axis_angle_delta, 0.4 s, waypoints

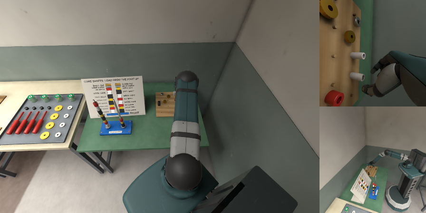R 588 -512 792, -3 -64 -77, 100 -4 0, 22, tips 15 21 124, 15 73 125, 6 43 74. Base. Head -36 52. Camera 1 129 1645, 50 -36 -78, -58 -81 0

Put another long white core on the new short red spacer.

position: 0.0 0.1 -2.8; gripper: 2.2; thumb: 0.0 0.0 0.0; index: 0.0 0.0 0.0; middle: 0.0 0.0 0.0
base: 0.0 0.0 0.0
